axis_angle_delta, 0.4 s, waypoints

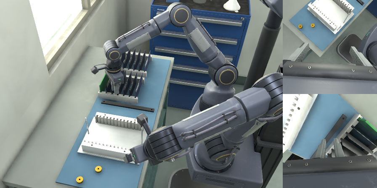R 537 -77 120, 0 0 -100, 64 -77 0, 20. L 310 351 272, 33 -42 -85, -79 -61 0, 110. Base. Camera 197 908 1058, 16 -72 -68, -98 -22 0

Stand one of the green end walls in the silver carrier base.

right position: 4.7 -7.2 0.0; rotation: 0.00 0.01 1.00 23.6
left position: 0.0 0.0 0.0; rotation: 0.94 0.34 -0.03 0.1
base: 0.0 0.1 0.0
